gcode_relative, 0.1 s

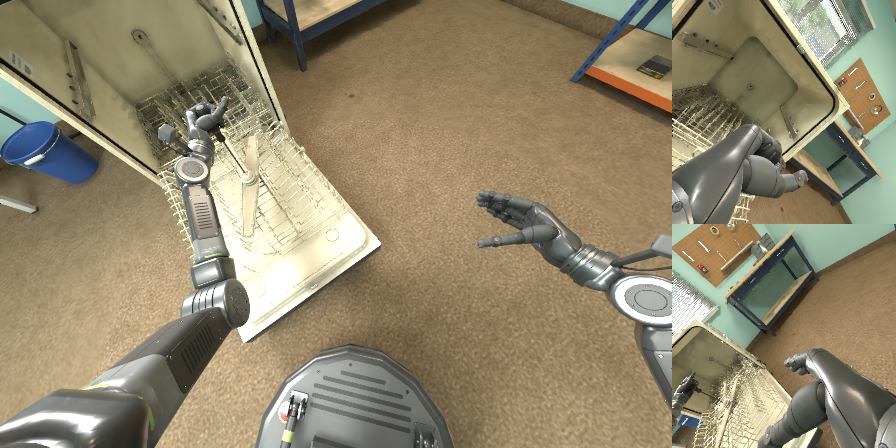R 561 -191 375, 10 97 -24, 98 -14 -15, 96, tips 15 -12 123, 21 106 124, 4 106 125, -13 107 122, -28 104 102. L 788 452 424, 90 -44 -4, -44 -89 -9, 0, tips 33 -30 125, 19 -33 80, 5 -34 80, -9 -30 83, -21 -33 83. Camera 329 19 800, 39 17 -91, 18 -98 -11

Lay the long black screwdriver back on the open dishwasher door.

T1 G91 G1 X0.0 Y-0.2 Z0.0
T2 G91 G1 X1.7 Y9.4 Z0.9 A-0.3 B0.1 C8.1 S0.0
